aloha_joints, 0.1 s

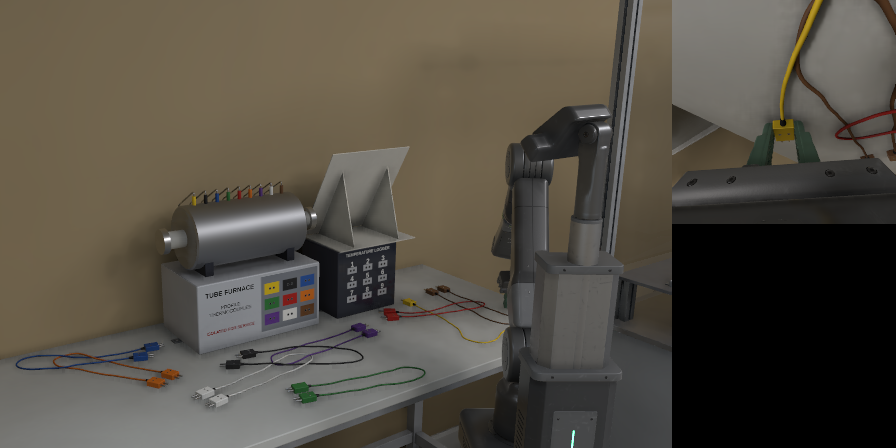R joints 6 36 93 10 21 -17, 615 -104 18, 50 2 -87, -4 100 -1, 24. Torso joints 330. Base. Camera -1393 466 781, 97 -3 -25, -2 -100 1
[0.098, 0.626, 1.631, 0.181, 0.368, -0.295, 0.22, 0.330, 0.000, 0.000, 0.000]

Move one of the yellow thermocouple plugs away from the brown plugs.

[0.098, 0.626, 1.631, 0.181, 0.367, -0.295, 0.39, 0.330, 0.000, 0.000, 0.000]
